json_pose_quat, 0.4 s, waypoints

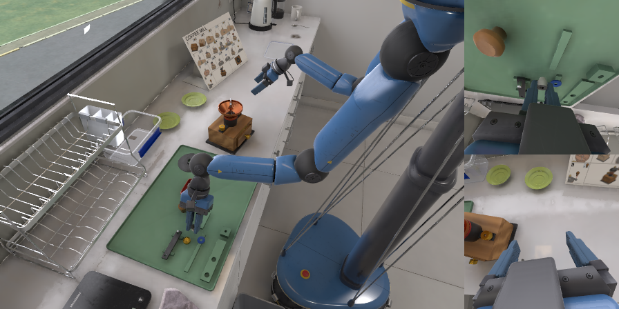R 621 -206 1002, 61 24 -75, 36 -93 0, 94. L 455 499 896, -9 44 -89, -98 -21 0, 18. Base. Camera 91 845 1737, 37 -59 -71, -84 -54 1
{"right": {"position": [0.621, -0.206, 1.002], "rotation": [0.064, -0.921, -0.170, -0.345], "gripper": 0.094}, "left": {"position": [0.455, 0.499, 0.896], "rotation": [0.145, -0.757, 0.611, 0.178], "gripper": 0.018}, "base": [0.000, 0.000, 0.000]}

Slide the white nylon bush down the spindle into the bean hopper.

{"left": {"position": [0.470, 0.465, 0.955], "rotation": [0.154, -0.730, 0.642, 0.175], "gripper": 0.000}}
